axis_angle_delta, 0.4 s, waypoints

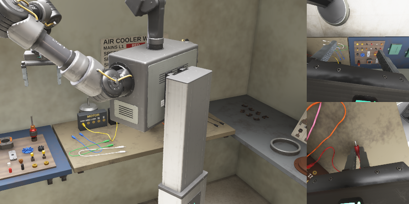R 325 -408 83, -8 -8 -99, -70 72 0, 11. L 358 302 506, 0 0 -100, 64 77 0, 110. Base. Camera -736 1063 969, 55 -74 -39, -80 -60 2

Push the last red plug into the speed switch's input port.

right position: 6.1 1.1 0.0; rotation: -0.16 0.06 0.99 43.2; gripper: 0.7
left position: 0.1 0.0 0.0
base: 0.0 0.0 0.0
